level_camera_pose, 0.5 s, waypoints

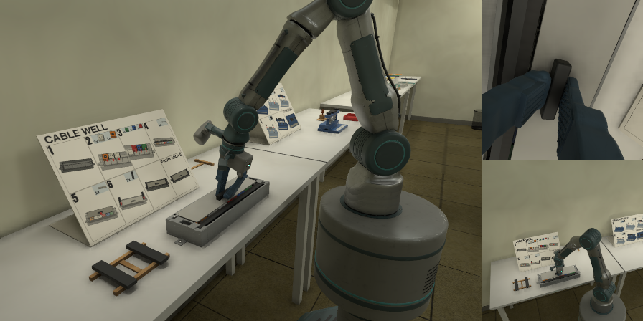R -57 407 858, -23 96 15, -82 -27 51, 14. Base. Camera 469, 0 34 94, 100 0 0
R486602465477596515418473551014 B500500500

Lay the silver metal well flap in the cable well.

R486603464478596515419473552000
